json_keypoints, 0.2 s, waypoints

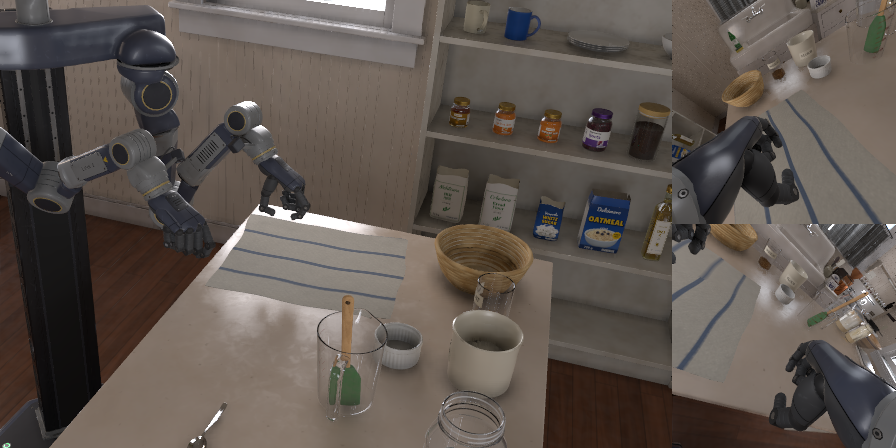R 373 192 111, 6 -2 -100, 83 55 4, 21, tips 16 22 106, 17 72 108, 6 44 75, -10 40 66, -22 39 60. L 305 432 114, 15 -11 -98, -71 -70 -3, 21, tips 16 -22 106, 17 -72 107, 6 -43 74, -10 -41 66, -22 -40 59. Camera 1602 -218 904, -75 46 -48, 48 87 7
{"right": {"points": [365.3, 193.6, 230.6, 355.6, 180.5, 110.0, 389.8, 203.0, 111.7], "thumb": [16.5, 21.9, 106.4], "index": [16.7, 72.0, 107.8], "middle": [6.0, 43.8, 74.6], "ring": [-9.7, 40.3, 65.9], "little": [-21.7, 39.3, 59.6]}, "left": {"points": [287.8, 445.5, 232.0, 290.8, 417.5, 113.5, 320.1, 446.3, 114.6], "thumb": [16.5, -21.7, 106.4], "index": [16.9, -72.2, 107.4], "middle": [6.4, -43.4, 74.3], "ring": [-10.2, -40.6, 65.7], "little": [-21.8, -39.5, 59.5]}}

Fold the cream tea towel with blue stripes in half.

{"right": {"points": [347.0, 224.7, 206.2, 340.0, 210.3, 85.6, 371.2, 236.3, 87.5], "thumb": [16.7, 22.1, 106.4], "index": [16.6, 71.6, 107.9], "middle": [6.0, 43.9, 74.7], "ring": [-9.8, 40.3, 66.0], "little": [-21.6, 39.3, 59.7]}, "left": {"points": [205.1, 457.3, 207.9, 199.3, 439.6, 87.6, 228.2, 468.9, 88.9], "thumb": [17.4, -21.2, 106.5], "index": [17.1, -71.3, 107.2], "middle": [6.4, -43.4, 73.8], "ring": [-10.2, -40.7, 65.5], "little": [-21.3, -39.6, 58.8]}}
